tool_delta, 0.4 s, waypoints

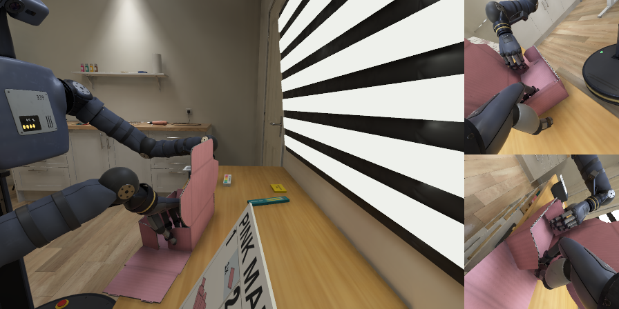R -145 340 509, 42 91 -3, 9 -1 100, 0, tips 15 36 123, 21 48 125, 6 48 123, -13 47 121, -27 49 110. L -125 340 743, -1 100 0, 19 0 98, 61, tips 20 -27 126, 21 -105 125, 4 -102 126, -13 -99 122, -28 -95 107. Base. Camera 376, 0 22 98, 100 -2 0

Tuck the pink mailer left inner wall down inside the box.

R504498509501502500500t506537480i497477488m499493496r501495498l500500500 L499502501500500500473t501494499i500500500m500524500r501523500l500500500 B500500500
